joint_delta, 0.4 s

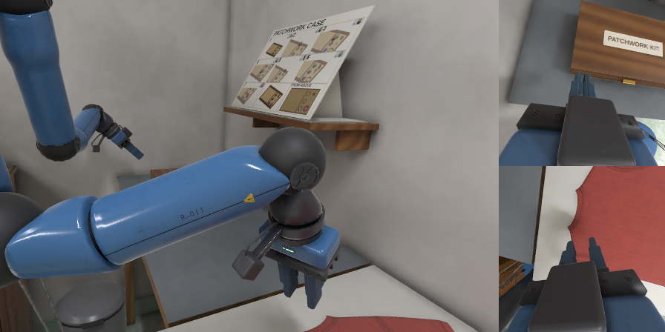R joints 3 18 95 14 -99 -41, 590 -187 138, 25 23 -94, 67 -74 -1, 28. L joints 90 15 91 42 -90 -67, 234 704 141, 68 19 -71, 28 -96 0, 5. Torso joints 705. Base. Camera 418 -553 420, 21 95 -24, 98 -20 6

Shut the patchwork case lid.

R500500499500500500500 L448622255459615463503 B500500500
